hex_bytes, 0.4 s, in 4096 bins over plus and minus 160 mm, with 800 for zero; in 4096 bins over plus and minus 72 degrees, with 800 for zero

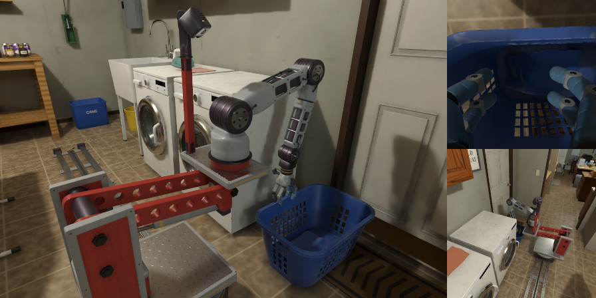R 307 785 1200, -1 100 0, 80 1 60, 72, tips 18 -44 147, 18 44 147, -18 44 147, -18 -44 147. Base. Camera 1122, 0 39 92, 100 0 0

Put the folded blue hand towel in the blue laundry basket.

8B271E8018008008006D5800800800800800800800800800800800800800800800
